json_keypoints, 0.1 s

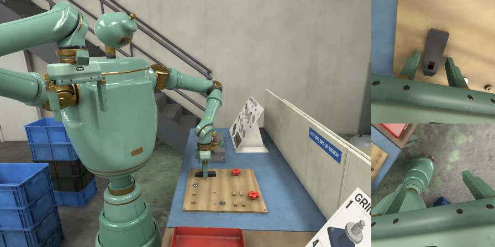R 328 -292 450, 0 0 -100, 0 -100 0, 110. L 285 283 21, -1 0 -100, 64 -77 0, 50. Base. Camera 925 -584 588, -63 73 -28, 76 64 -4
{"right": {"points": [328.1, -291.6, 570.4, 328.4, -226.7, 450.4, 328.4, -356.7, 450.5]}, "left": {"points": [285.5, 282.4, 141.0, 307.1, 255.6, 20.8, 262.6, 309.5, 21.1]}, "base": [0.0, 0.0, 0.000]}

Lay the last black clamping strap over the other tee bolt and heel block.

{"right": {"points": [327.8, -291.5, 570.6, 328.1, -226.5, 450.5, 328.1, -356.5, 450.6]}, "left": {"points": [285.7, 282.4, 136.2, 307.6, 255.5, 16.1, 263.2, 309.4, 16.2]}, "base": [0.2, 0.0, 0.000]}
